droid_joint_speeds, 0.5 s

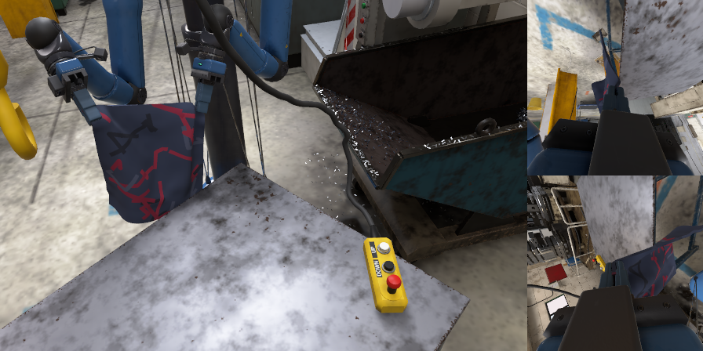R joints 37 10 141 49 -111 56, 466 -312 1142, 71 34 -61, -50 -36 -79, 7. L joints -48 3 139 -4 -108 156, 363 -75 1057, 42 -38 -82, 88 40 27, 4. Torso joints 708. Camera 1293 -76 1623, -73 12 -67, 22 97 -6

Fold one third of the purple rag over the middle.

[-0.14, -0.01, -0.06, -0.25, -0.04, -0.08, 0.99, 0.00, -0.02, -0.01, 0.01, 0.01, 0.01, 0.98, 0.000]
